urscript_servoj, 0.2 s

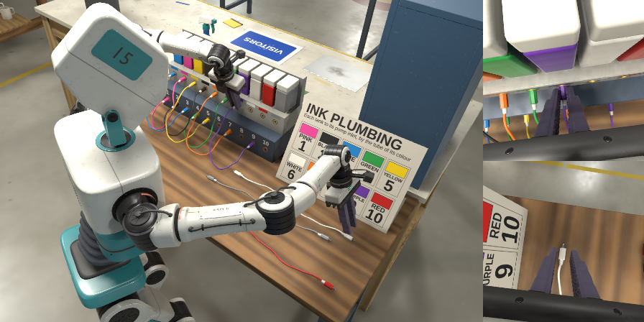R joints 102 32 -111 59 -96 85 -84, 633 -373 57, 14 -35 -93, -93 -36 0, 25. L joints 122 36 -112 92 -85 81 -106, 568 226 159, 34 13 -93, 37 -93 0, 13. Torso joints 328. Base. Camera -88 -870 1071, 39 62 -69, 86 -51 3
servoj([1.7889, 0.5571, -1.9349, 1.0374, -1.6719, 1.4875, -1.4712]) # right
rq_move(206) # right
servoj([2.1352, 0.6363, -1.9624, 1.6127, -1.4881, 1.4111, -1.8518]) # left
rq_move(229) # left
set_torso([0.328])
set_base([0.000, 0.000, 0.0000])

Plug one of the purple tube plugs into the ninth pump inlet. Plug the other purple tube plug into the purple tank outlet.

servoj([2.1360, 0.6370, -1.9630, 1.6167, -1.4926, 1.4095, -1.8487]) # left
rq_move(200) # left
set_base([0.000, 0.000, 0.0005])
